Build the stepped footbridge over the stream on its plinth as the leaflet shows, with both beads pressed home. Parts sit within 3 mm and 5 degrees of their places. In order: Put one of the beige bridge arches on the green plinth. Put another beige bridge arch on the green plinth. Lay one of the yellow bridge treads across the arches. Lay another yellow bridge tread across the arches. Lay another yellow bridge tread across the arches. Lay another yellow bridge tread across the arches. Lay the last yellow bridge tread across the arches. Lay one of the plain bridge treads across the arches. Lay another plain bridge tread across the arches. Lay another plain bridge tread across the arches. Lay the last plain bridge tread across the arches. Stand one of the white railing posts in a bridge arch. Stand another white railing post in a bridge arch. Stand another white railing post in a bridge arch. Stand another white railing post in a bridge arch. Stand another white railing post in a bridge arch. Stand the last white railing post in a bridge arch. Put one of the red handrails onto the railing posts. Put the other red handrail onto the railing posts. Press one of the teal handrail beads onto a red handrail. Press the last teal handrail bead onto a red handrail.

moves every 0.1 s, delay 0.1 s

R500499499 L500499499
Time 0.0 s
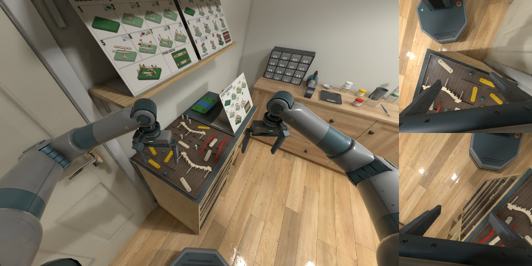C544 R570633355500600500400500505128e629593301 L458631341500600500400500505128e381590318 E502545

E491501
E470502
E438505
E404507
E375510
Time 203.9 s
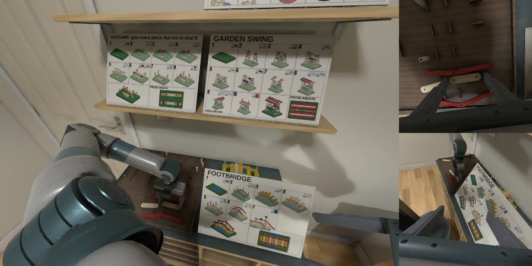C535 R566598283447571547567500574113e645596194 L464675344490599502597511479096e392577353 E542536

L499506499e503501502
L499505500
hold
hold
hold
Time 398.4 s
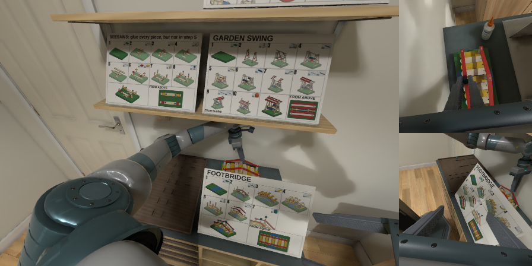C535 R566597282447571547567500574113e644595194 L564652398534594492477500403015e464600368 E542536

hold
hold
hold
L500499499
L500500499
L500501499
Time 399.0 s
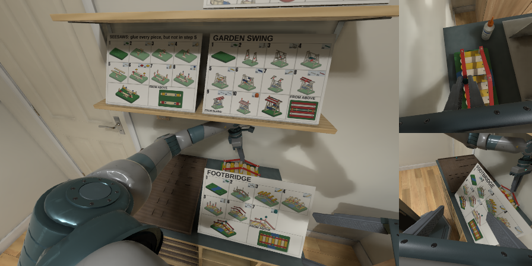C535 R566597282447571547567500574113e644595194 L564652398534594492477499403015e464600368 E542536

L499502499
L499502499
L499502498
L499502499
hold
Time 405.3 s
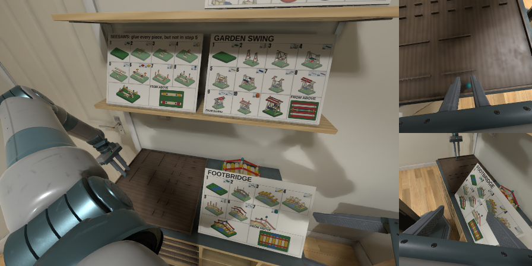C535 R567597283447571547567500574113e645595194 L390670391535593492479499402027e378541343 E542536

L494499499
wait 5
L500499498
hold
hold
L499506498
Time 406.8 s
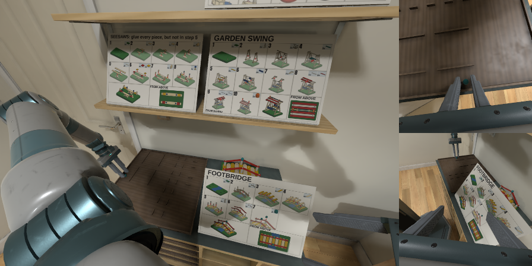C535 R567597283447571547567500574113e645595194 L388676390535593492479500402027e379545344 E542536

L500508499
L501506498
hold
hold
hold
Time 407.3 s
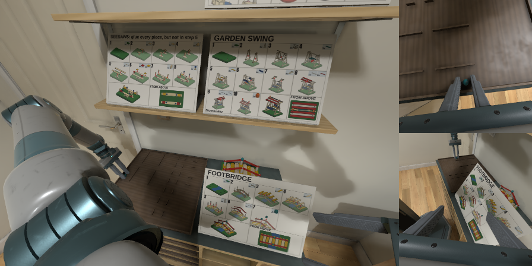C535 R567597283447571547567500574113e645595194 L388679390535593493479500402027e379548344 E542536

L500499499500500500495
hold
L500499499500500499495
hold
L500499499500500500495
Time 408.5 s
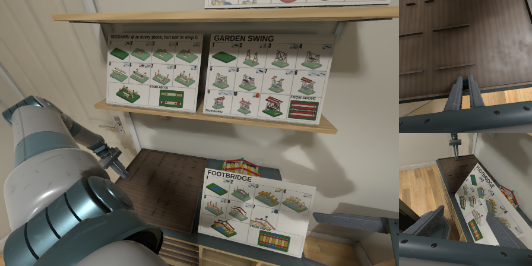C535 R567597283447571547567500574113e645595194 L388679390535593492479500402015e379549344 E542536

L508481497
L521474497
L535474496
L550480496
L560486497
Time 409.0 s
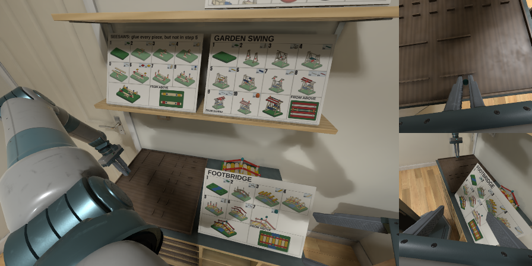C535 R567597283447571547567500574113e645595194 L397671389535593492479500402015e379540343 E542536

L565491498
L568492498
L569492498
L569492498
L569492498
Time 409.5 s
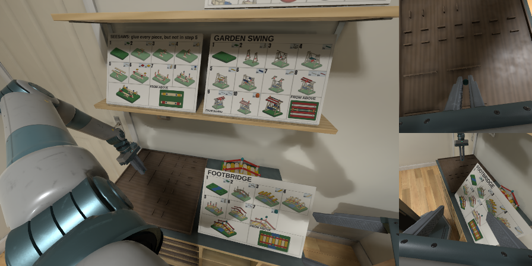C535 R566597283447571547567500574113e645595194 L424668389535593492479499402015e381538345 E542536

L568493499
L568492499
L568491501
L568489501501500499500
L567488502
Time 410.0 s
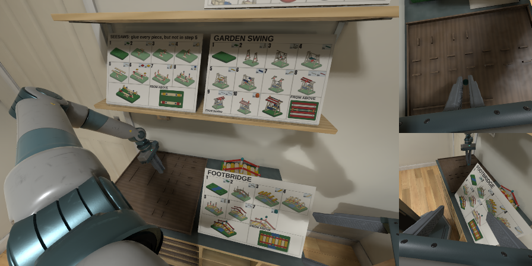C535 R566597283447571547567500574113e645595194 L449666389535593492479499402015e383543348 E542536

L567488502
L567489503500500500500
L566489503
L566489503500501500500
L567488502
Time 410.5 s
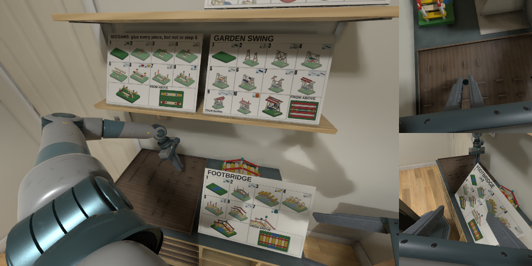C535 R566597283447571547567500574113e645595194 L475662390535593491478499402015e386564350 E542536

L569487501
L569486500
L569486500
L568486498
L567485497
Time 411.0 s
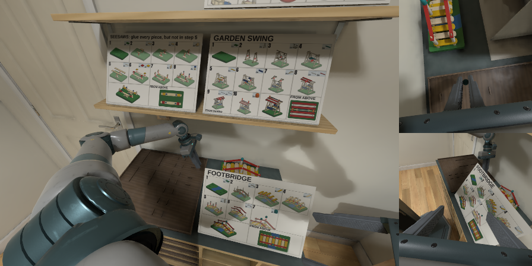C535 R566597283447571547567500574113e645595194 L503657390535593491478499403015e401588356 E542536

L567485495
L567485493
L567486492
L566488491
L563491489
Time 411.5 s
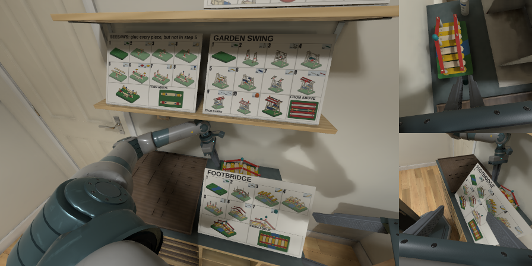C535 R566597283447571547567500574113e645595194 L529652388535593491477499403015e425600363 E542536

L560494488
L551495489
L542496490
L532496493
L525497494
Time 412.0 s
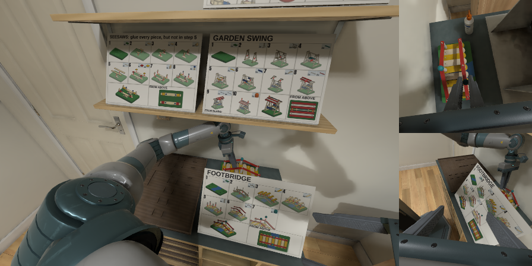C535 R566597283447571547567500574113e644595194 L551650384535593491477499403015e446604366 E542536

L518497496
L514498496
L508498497
hold
hold
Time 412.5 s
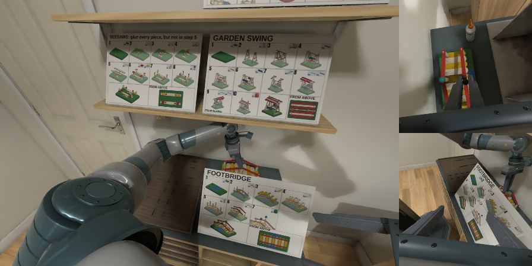C535 R566597282447571547567500574113e644595194 L558649383535593491478499403015e454605366 E542536

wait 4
L499499500
hold
hold
L502499499
L504499499
L506500499
L507500499
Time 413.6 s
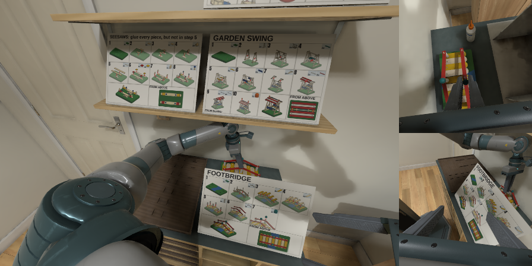C535 R566597282447571547567500574113e645595194 L559649383535593491478499403015e455605366 E542536

L506500499
L505500499
L503500499
L502500499
hold
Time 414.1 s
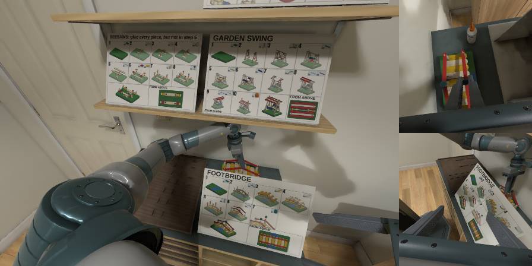C535 R566597282447571547567500574113e644595194 L561650383535593491478500403015e457605366 E542536

L500500499
hold
L499500499
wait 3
L500499499
L500499498
hold
L500499498
hold
hold
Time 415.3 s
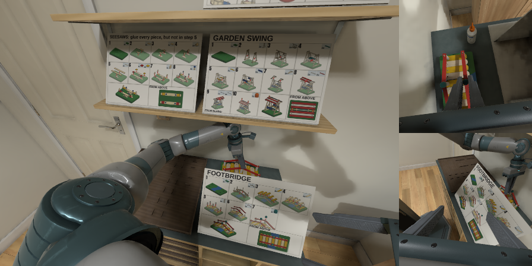C535 R566597282447571547567500574113e644595194 L561650383535593491478500403015e457605366 E542536

hold
L500500499
hold
L500501499
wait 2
L499500500
L499501500
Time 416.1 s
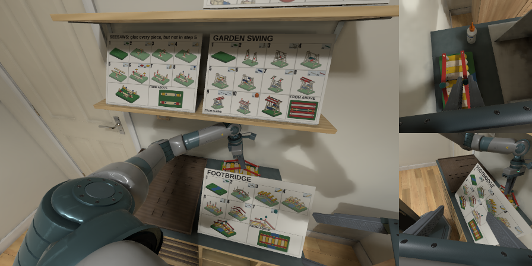C535 R566597282447571547567500574113e644595194 L561651383535593491478500403015e458605365 E542536

hold
L499500499
hold
hold
L500499499500500500490
L500500499
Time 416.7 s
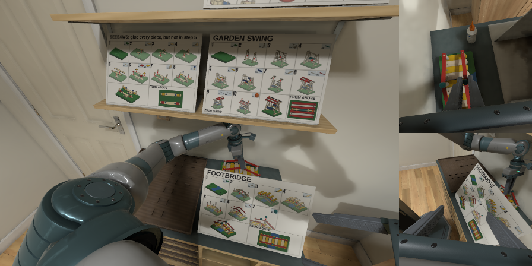C535 R566597282447571547567500574113e644595194 L561651383535593491478500403015e457606365 E542536

hold
L499501499
L499501499
L499501499
L500501499
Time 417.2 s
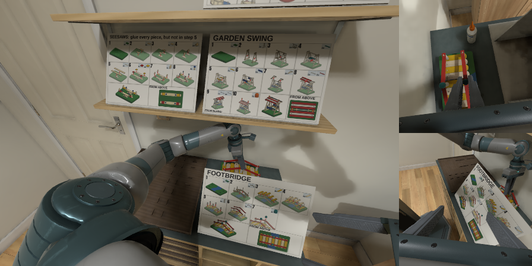C535 R566597282447571547567500574113e644595194 L561652383535593491478499403014e457606365 E542536

L500501499
L500502499
L500502499
L500502499
L500502499
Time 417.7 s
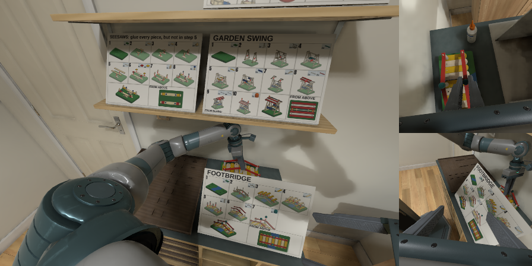C535 R566597283447571547567500574113e644595194 L562653383535593491478499403014e458606365 E542536

L500503498
L500504498
L500505498
L501506498
hold
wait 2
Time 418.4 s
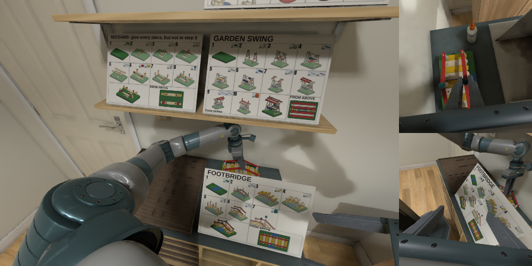C535 R566597283447571547567500574113e645595194 L562653383535593492478500403014e458606365 E542536

L500504498
L499503498
L499501498
L499500498
L499499498
L499498498
L499497498
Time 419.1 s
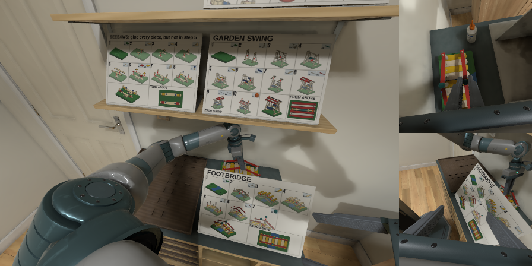C535 R566597283447571547567500574113e645595194 L561653383535593492478500403014e457606365 E542536

L499496499
L499496499
hold
hold
hold
L500499499
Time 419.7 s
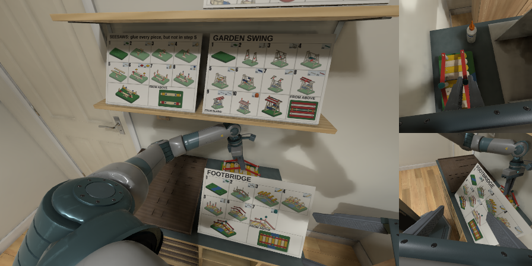C535 R566597282447571547567500574113e644595194 L561652382535593492478500403014e457606365 E542536

L500500499
L500501499
L499502499
L499502499
L499502499
L500502499
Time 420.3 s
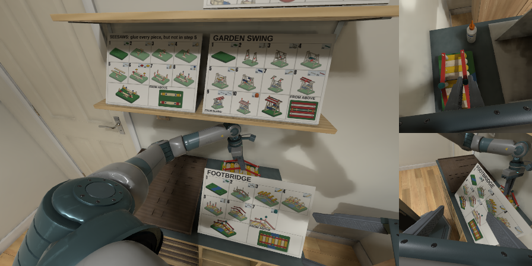C535 R566597282447571547567500574113e645595194 L561653383535593491478500403014e457606365 E542536

hold
L500503499
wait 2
L499501499
L499499499500500500514
L499499499500500500513
hold
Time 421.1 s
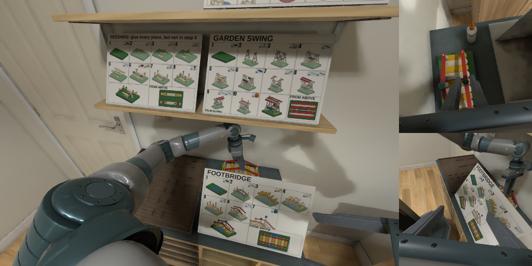C535 R566597283447571547567500574113e644595194 L561653383535593491477499403027e457606365 E542536

hold
hold
hold
L499498499
L497495500
L494492501
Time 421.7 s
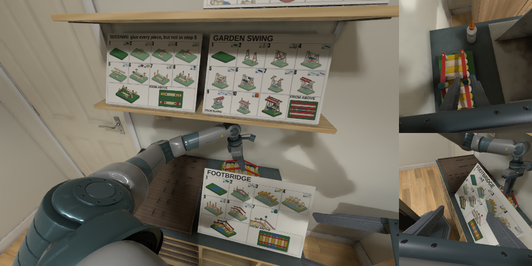C535 R566597283447571547567500574113e645595194 L561653383535593491478499403027e457606365 E542536

L486491502
L480493503500500500504
L475495504500500498500
L473497505500499496509
L468498507499499492500
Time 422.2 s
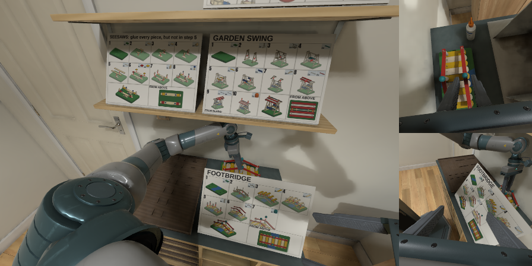C535 R566597282447571547567500574113e644595194 L556651384536593492478500403031e452605366 E542536

L462500508498499489505
L459503511497499485500
L458505513496499482505
L460506515495500480500
L461506516495500479504e448504476
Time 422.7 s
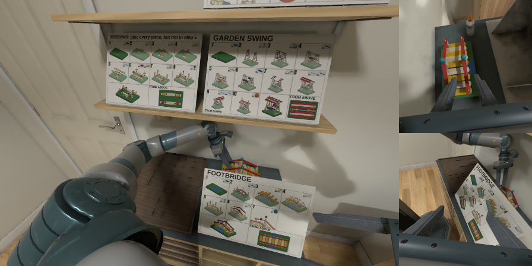C535 R566597283447571547567500574113e645595194 L540652388552585489479500402046e426605360 E542536

L465506517496500480500
L469506516497500482505
L474505513498499485500
L478505510498499488505
L482504507498499490500
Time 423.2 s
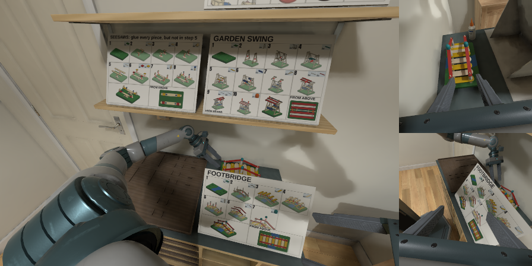C535 R566598283447571547567500574113e645596194 L529655394570569484479500402055e413606353 E542536

L487503505499500492500
L492501502
hold
hold
hold
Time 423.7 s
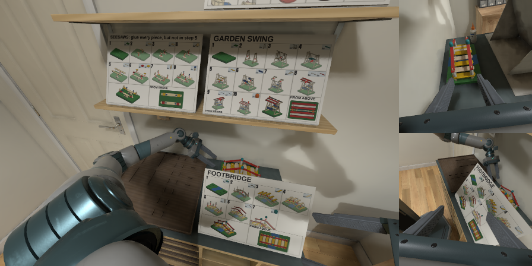C535 R566598283447571547567500574113e645595194 L523656397577561484479500402060e409608350 E542536

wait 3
L501499498
hold
hold
L492499497500500501500
L483499495500500502500
L471498493500500504500
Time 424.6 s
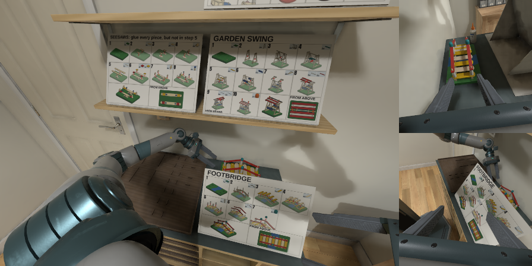C535 R566598283447571547567500574113e645595194 L522656396577562484479500402060e407607349 E542536

L462498491501500505500
L454498489501500507500
L449498488501500507500
L448498487501500507500
L450499487501501507500
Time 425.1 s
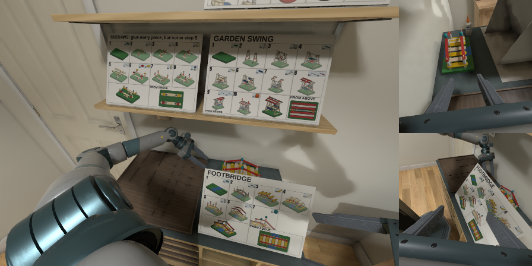C535 R566598283447571547567500574113e645595194 L508656394573567485479500402060e397599347 E542536

L456499489501501506500
L463498491501501505500
L471498493501500504500
L478497493501500503500
hold
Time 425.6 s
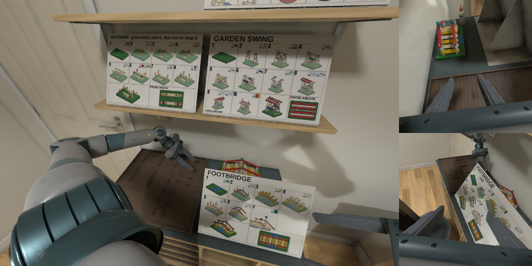C535 R566598283447571547567500574113e645596194 L490656390567573486479500402060e384582344 E542536

hold
L498498498500500501500
hold
hold
hold
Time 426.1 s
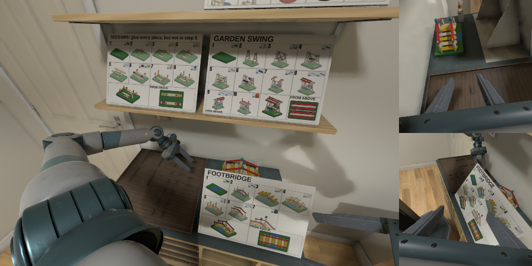C535 R566598283447571547567500574113e645596194 L488655390565574486479500402060e383580344 E542536

hold
hold
hold
hold
hold
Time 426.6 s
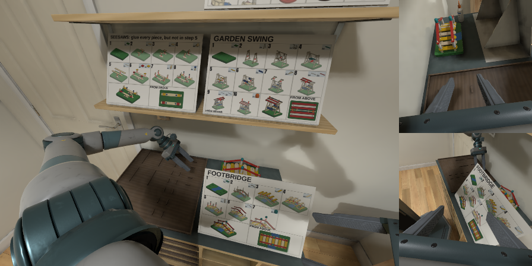C535 R566598283447571547567500574113e645596194 L488655389565574486479500402060e383580344 E542536

hold
hold
hold
hold
hold
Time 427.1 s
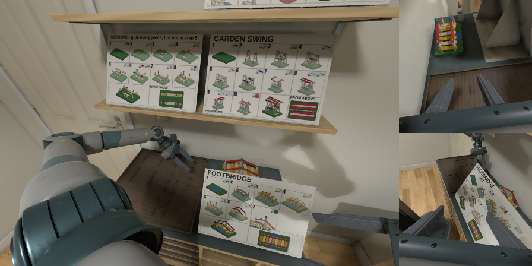C535 R566598283447571547567500574113e645596194 L488655389565574486479500402060e383580344 E542536

done
